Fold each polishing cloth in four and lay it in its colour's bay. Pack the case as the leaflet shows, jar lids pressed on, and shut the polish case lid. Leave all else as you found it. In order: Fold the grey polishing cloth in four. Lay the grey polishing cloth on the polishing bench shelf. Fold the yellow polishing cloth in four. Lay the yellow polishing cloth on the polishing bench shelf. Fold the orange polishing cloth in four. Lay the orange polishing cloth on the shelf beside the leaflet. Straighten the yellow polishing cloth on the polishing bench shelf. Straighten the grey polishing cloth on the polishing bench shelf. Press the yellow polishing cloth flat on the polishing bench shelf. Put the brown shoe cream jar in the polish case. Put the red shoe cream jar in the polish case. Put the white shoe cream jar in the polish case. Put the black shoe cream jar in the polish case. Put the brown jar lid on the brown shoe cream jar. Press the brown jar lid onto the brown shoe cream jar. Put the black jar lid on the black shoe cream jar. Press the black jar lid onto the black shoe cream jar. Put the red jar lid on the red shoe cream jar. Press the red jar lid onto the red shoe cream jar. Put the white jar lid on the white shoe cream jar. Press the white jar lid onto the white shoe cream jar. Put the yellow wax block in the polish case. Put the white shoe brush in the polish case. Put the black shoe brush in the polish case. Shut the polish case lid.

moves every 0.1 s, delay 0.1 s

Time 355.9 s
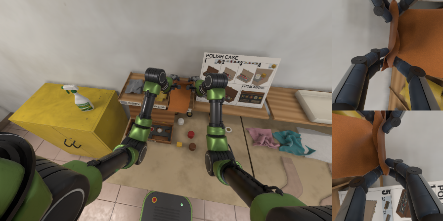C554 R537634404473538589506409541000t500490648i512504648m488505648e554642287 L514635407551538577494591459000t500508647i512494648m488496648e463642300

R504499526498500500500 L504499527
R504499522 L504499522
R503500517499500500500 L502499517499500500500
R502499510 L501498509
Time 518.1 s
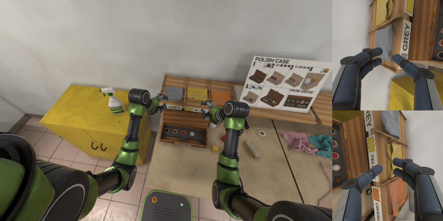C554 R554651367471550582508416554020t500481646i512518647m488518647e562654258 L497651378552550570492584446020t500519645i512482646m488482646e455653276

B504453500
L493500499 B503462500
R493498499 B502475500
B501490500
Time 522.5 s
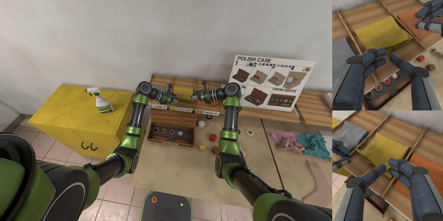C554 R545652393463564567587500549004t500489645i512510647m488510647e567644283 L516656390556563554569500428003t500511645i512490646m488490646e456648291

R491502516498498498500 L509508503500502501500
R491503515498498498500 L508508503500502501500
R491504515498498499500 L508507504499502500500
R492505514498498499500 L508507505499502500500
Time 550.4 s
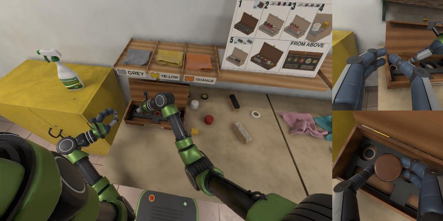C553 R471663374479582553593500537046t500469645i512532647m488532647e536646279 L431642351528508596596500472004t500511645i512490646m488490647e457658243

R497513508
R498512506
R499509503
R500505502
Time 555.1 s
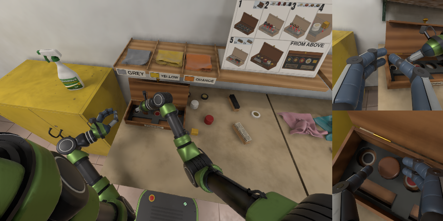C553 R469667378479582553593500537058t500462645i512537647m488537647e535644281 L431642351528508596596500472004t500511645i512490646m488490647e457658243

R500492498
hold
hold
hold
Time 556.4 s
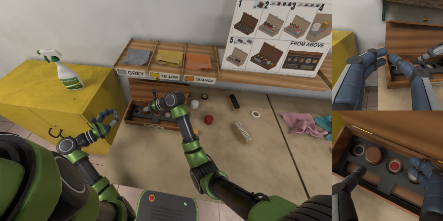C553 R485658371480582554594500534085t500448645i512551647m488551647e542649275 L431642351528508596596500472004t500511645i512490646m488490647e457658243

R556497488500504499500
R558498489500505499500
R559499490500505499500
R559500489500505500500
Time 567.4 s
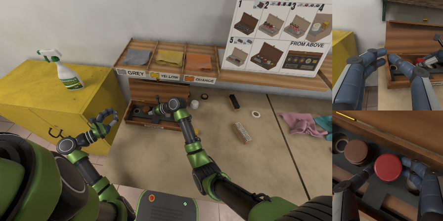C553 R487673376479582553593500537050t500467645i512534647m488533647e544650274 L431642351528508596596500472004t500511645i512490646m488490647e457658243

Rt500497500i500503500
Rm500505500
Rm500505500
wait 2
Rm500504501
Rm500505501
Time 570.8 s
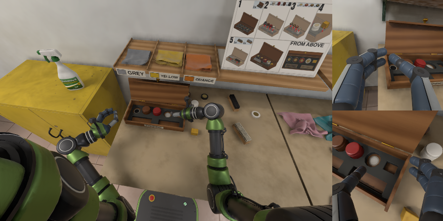C553 R525657365474570566593500537085t500448645i512550647m488551647e557656258 L431642351528508596596500472004t500511645i512490646m488490647e457658243

R557499501508497503500
R555500507508495504500
R553501516509493504500
R550504523509490505500
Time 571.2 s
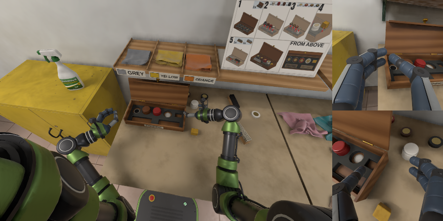C553 R543657366468563571591500541085t500448645i512550647m488551647e561657256 L431642351528508596596500472004t500511645i512490646m488490647e457658243

R544505531510487505500
R536505537510485505500
R525505543509484505500
R515506547508483505500
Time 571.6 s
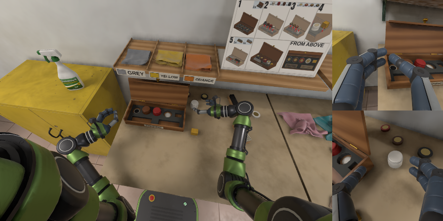C553 R556658377454553571584501554085t500448645i512550647m488551647e568653266 L431642351528508596596500472004t500511645i512490646m488490647e457658243

R504506550507482505500
R496505551506482505500
R492504544505485504500
R492503533503488502500
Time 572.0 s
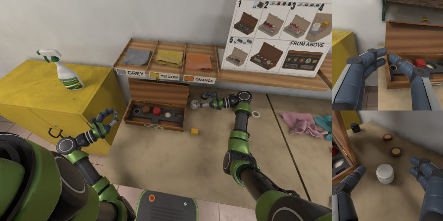C553 R557660391439546565573500568085t500448645i512550647m488551647e575643285 L431642351528508596596500472004t500511645i512490646m488490647e457658243

R494502519502493501500
hold
hold
R500499500
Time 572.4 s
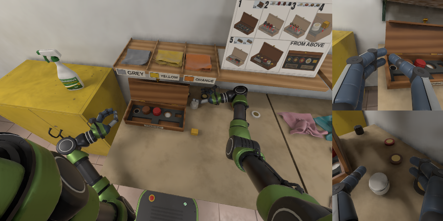C553 R555661399432542560566500575085t500448645i512550647m488551647e578633297 L431642351528508596596500472004t500511645i512490646m488490647e457658242

hold
hold
R499500498497502498500
R497501496494505495500
R495502493491508492500
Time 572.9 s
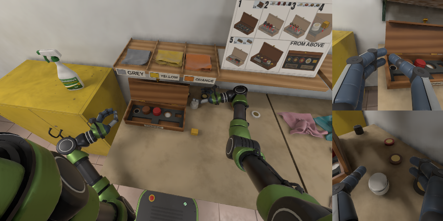C553 R555661400432543560566500575085t500448645i512550647m488551647e578633297 L431642351528508596596500472004t500511645i512490646m488490647e457658242

R493503491489510490500
R493503490488511489500
R493504490487511488500
R493506491486512488500
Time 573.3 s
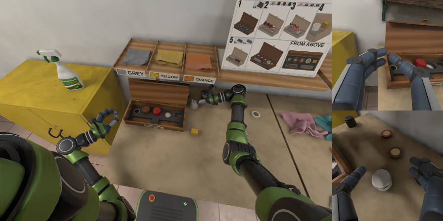C553 R553663398443556560573501568085t500448645i512550647m488551647e574638293 L431642351528508596596500472004t500511645i512490646m488490647e457658242

R492507492486512488500
R492509492486512489500
R491510493486511489500
R493511494488509491500
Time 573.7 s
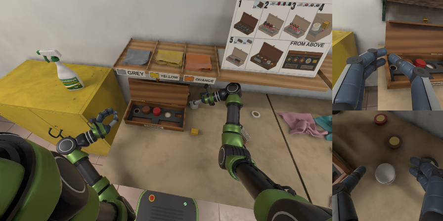C553 R552665395457570557581501559085t500448645i512550647m488551647e570640290 L431642351528508596596500472004t500511645i512490646m488490647e457658242

R495510496490507493500
R498509498
R499508499
R499509499
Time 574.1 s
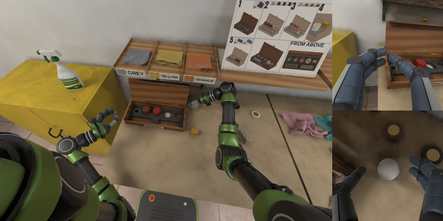C553 R550669394471581551586500550085t500448645i512550647m488551647e567641291 L431642351528508596596500472004t500511645i512490646m488490647e457658242

R500511499
R501512499
R501512499
R501510499
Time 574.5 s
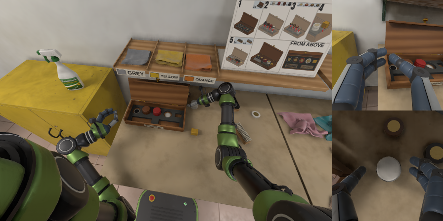C553 R550672394471582550587500550085t500448645i512550647m488551647e567641290 L431642351528508596596500472004t500511645i512490646m488490647e457658242

R500508500
hold
hold
R500500499
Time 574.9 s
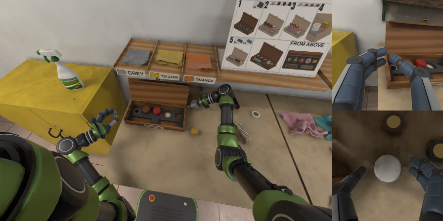C553 R550676394471582550587500550085t500448645i512550647m488551647e567641290 L431642351528508596596500472004t500511645i512490646m488490647e457658242

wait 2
Rt500505500i500496500m500496500
R501499498
Rt500505500i500496500
R501499497t500505500i500496500m500496500
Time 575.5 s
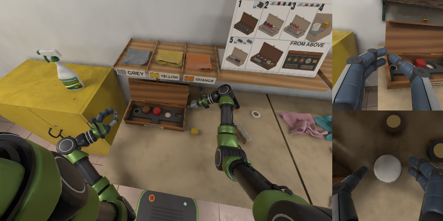C553 R550676394471582550587500550079t500452645i512548647m488548647e567641290 L431642351528508596596500472004t500511645i512490646m488490647e457658242

Rt500505500i500495500m500496500
Rt500505500m500496500
Rt500505500i500495500m500496500
Rt500505500i500495500m500496500
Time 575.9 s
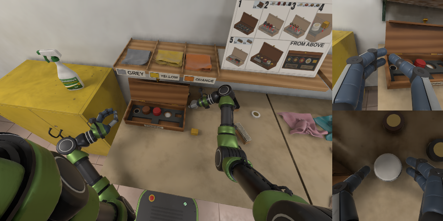C553 R550676393471582550587500550069t500457645i512543647m488544647e567641290 L431642351528508596596500472004t500511645i512490646m488490647e457658242

Rt500505500i500495500m500496500
Rt500505500i500495500m500495500
Rt500505500i500495500m500495500
Rt500505500i500495500m500495500
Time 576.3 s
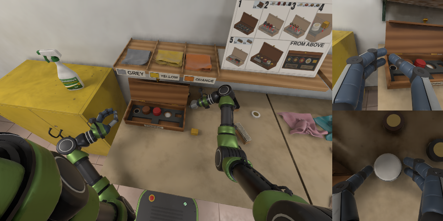C553 R550676393471582550587500550060t500462645i512538647m488540647e567641290 L431642351528508596596500472004t500511645i512490646m488490647e457658242

Rt500505500i500495500m500495500
Rt500505500i500495500m500495500
Rt500505500i500495500m500495500
Rt500499500i500499500m500494500
Rt500503499i500497499m500497499
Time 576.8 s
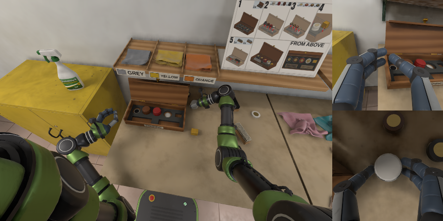C553 R550676393471582550587500550049t500467646i512533647m488534647e567641290 L431642351528508596596500472004t500511645i512490646m488490647e457658242

R501496498t500509498i500493498m500494498
R501492496500501500500t500515497i500490498m500492498
R502489493t500515497i500490498m500491498
R503488491500502500500i500489498m500490498
R503489486500503500500
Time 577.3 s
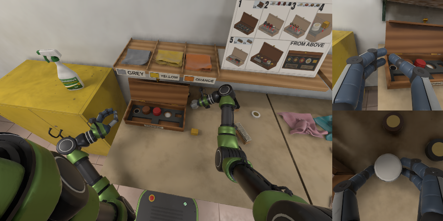C553 R551674392472582550587500549047t500469645i512532647m488533646e567642289 L431642351528508596596500472004t500511645i512490646m488490647e457658242

R502491481500505500500
R502492473500507500500
R503492467500508500500
R502490463500509500500
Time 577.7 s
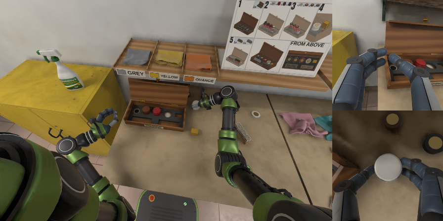C553 R551671387474582552589500545047t500469645i512532646m488533646e567645283 L431642351528508596596500472004t500511645i512490646m488490647e457658242

R501488463500509500500
R498485464500508500500
R496482466500508500500
R492479469500507500500
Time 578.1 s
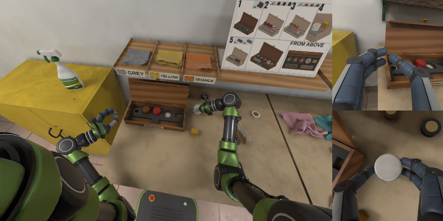C553 R552668376480582554593499536047t500469645i512532646m488533646e565651272 L431642351528508596596500472004t500511645i512490646m488490647e457658243

R488477473500506500500
R483477477500505500500
R478479481
R473482486
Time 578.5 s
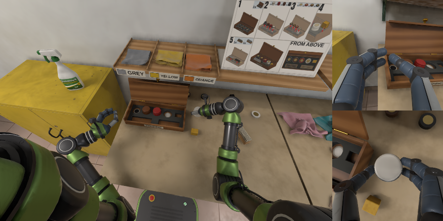C553 R550662368484582555596499529047t500469645i512532646m488533646e563654265 L431642351528508596596500472004t500511645i512490646m488490647e457658243

R469486490
R466489495
R463493498500498501500
R461495501500497501500
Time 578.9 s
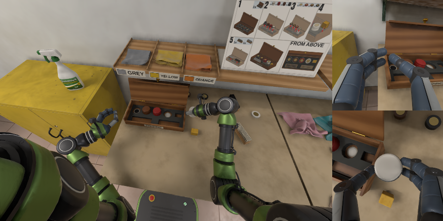C553 R540657364485582555596499527047t500469645i512532646m488533646e560655264 L431642351528508596596500472004t500511645i512490646m488490647e457658243

R460497503500497501500
R461499505500497500500
R462501507500497500500
R463504509500496500500
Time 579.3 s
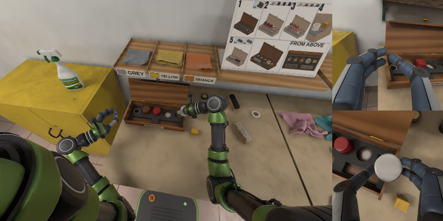C553 R527656365483582555595500530047t500469645i512532646m488533646e557654266 L431642351528508596596500472004t500511645i512490646m488490647e457658243

R463505511500496500500
R464507513500496501500
R465507513501496501500
R471506511
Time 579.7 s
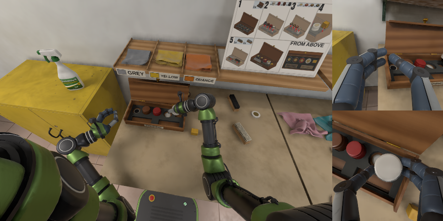C553 R515657368481582553594500534047t500469645i512532646m488533646e553653269 L431642351528508596596500472004t500511645i512490646m488490647e457658243

R478506508501497500500
R486506505500498500500
R492508503
R495511502
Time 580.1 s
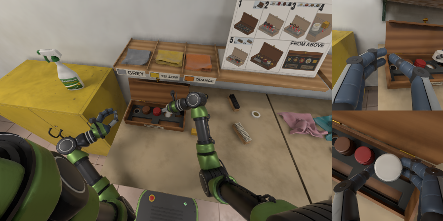C553 R507660371479582553593500537047t500469645i512532646m488533646e551651272 L431642351528508596596500472004t500511645i512490646m488490647e457658243

R497514501
R497515501
R498515501
R498512502
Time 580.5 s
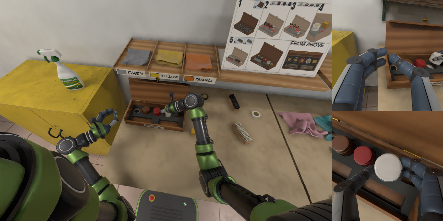C553 R505663372479582553593500537047t500469645i512532646m488533646e550652272 L431642351528508596596500472004t500511645i512490646m488490647e457658243

R499509501
R499505501
hold
hold
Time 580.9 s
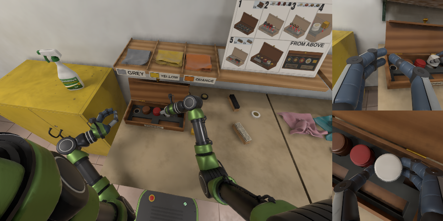C553 R504668373479582553593500537047t500469645i512532646m488533646e550652271 L431642351528508596596500472004t500511645i512490646m488490647e457658243

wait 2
R501500498
R500502498
R500504498
R500504498
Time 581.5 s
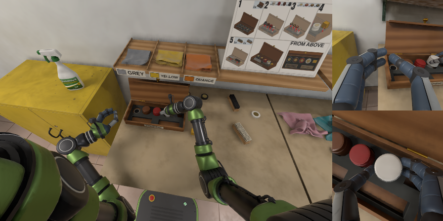C553 R504668373479582553593500537047t500469645i512532646m488533646e550652271 L431642351528508596596500472004t500511645i512490646m488490647e457658243

R500504498
R500503499
R500503499
R500504499
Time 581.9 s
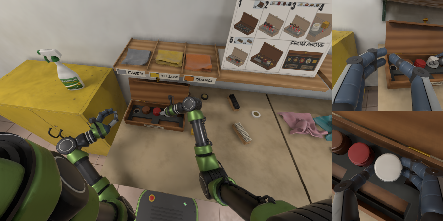C553 R504670373479582553593500537047t500469645i512532646m488533646e550652270 L431642351528508596596500472004t500511645i512490646m488490647e457658243

R500505499
R500505499
R500504499
R500503499
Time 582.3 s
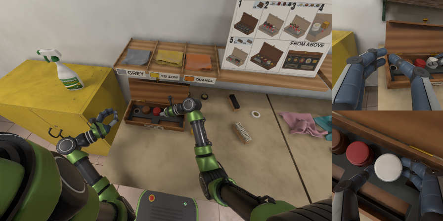C553 R504672373479582553593500537047t500469645i512532646m488533646e550652270 L431642351528508596596500472004t500511645i512490646m488490647e457658243

hold
hold
hold
Rt500510498i500492499m500492499
Rt500503500i500497500m500497500
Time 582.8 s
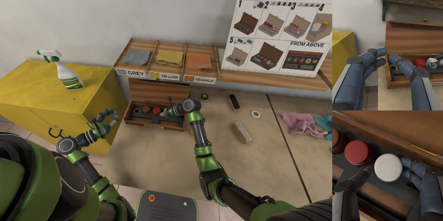C553 R504673373479582553593500537047t500469645i512533647m488533646e550652270 L431642351528508596596500472004t500511645i512490646m488490647e457658243

Rt500499500i500501500m500501500
Rt500498500i500502500m500502500
Rt500497500i500503500m500503500
Rt500497500i500504500m500504500
Rt500496500i500502500m500503500
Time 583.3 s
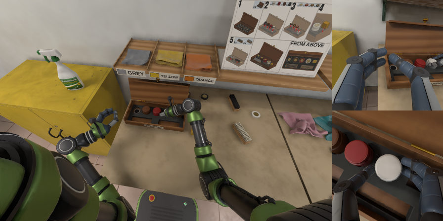C553 R504673373479582553593500537051t500467645i512534647m488535647e550652270 L431642351528508596596500472004t500511645i512490646m488490647e457658243

Rm500501500
hold
hold
Rt500499500
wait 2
R500496499
R500492499
R501486498
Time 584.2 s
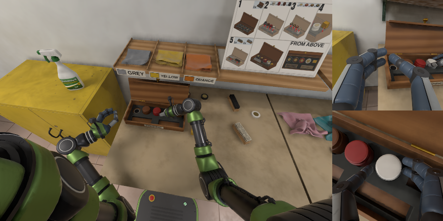C553 R504672373479582553593500537058t500462645i512537647m488537647e550652270 L431642351528508596596500472004t500511645i512490646m488490647e457658243

R501483498
R501480497
R500479498
R500482498
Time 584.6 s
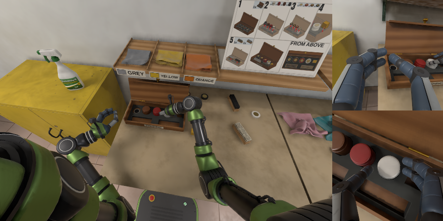C553 R504668373479582553593500537058t500462645i512537647m488537647e550652271 L431642351528508596596500472004t500511645i512490646m488490647e457658243

R500486498
hold
hold
hold
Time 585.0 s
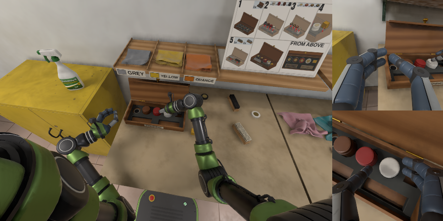C553 R504663372479582553593500537058t500462645i512537647m488537647e550651272 L431642351528508596596500472004t500511645i512490646m488490647e457658243

hold
R508492492503501501500
R517485484506503502500
R530480475508505503500
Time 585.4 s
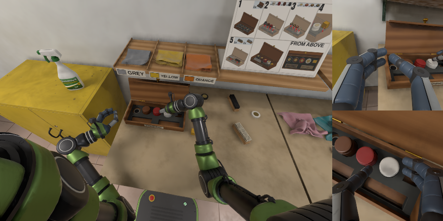C553 R505662371479581554593500537058t500462645i512537647m488537647e550652271 L431642351528508596596500472004t500511645i512490646m488490647e457658243

R540478470510506503500
R548479468510507503500
R554481469510508502500
R557485471509509502500
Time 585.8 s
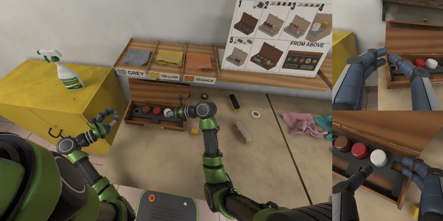C553 R518655363480574564595499531058t500462645i512537647m488537647e554656260 L431642351528508596596500472004t500511645i512490646m488490647e457658243

R558488472508509502500
R560491473507510501500
R561493473507510501500
R561494473507510501500
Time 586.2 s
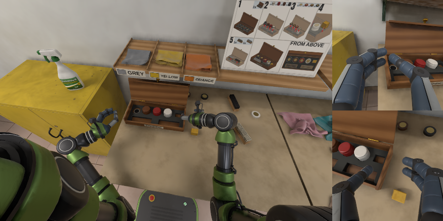C553 R534651355484568571598499522058t500462645i512537647m488537647e558659246 L431642351528508596596500472004t500511645i512490646m488490647e457658243

R560495472507510501500
R559495472507510501500
R557494473507509501500
R549495477506508500500
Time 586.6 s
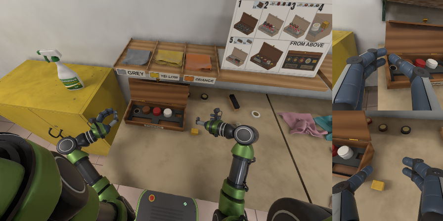C553 R556649346492562578599500510058t500462645i512537647m488537647e557659234 L431642351528508596596500472004t500511645i512490646m488490647e457658243

R537496482505506500500
R523498489
R511499495501503500500
hold
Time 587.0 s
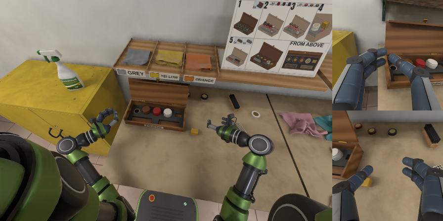C553 R568648341496557582600500504058t500462645i512537647m488537647e555659229 L431642352528508596596500472004t500511645i512490646m488490647e457658243

hold
hold
B500501500
B502508500
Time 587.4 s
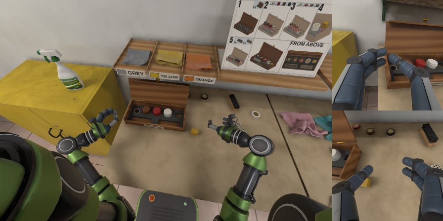C553 R568648341498558582600500503058t500462645i512537647m488537647e554659229 L431642352528508596596500472004t500511645i512490646m488490647e457658243

R500499499 B504521500
B507535500
B510546500
B511553501
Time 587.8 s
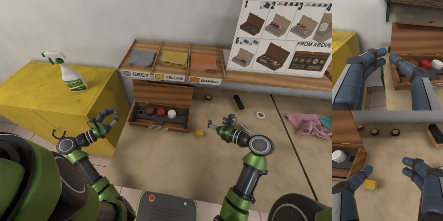C553 R565648345498557582600500502058t500462645i512537647m488537647e549658234 L427641357528508596596501471004t500511645i512490646m488490647e451658249

B511556501
B511554500
B510548500
B508538500
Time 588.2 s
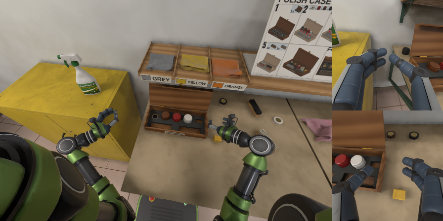C553 R569648338498558582600500502058t500462645i512537647m488537647e557659225 L432643349529508595596500471004t500511645i512490646m488490647e460659240

B506525500
B503511500
hold
hold
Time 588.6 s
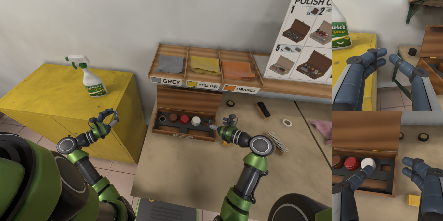C554 R569650338499558582600499502058t500462645i512537647m488537647e555661226 L432645350529508595596500471004t500511645i512490646m488490647e458661241

hold
hold
hold
hold
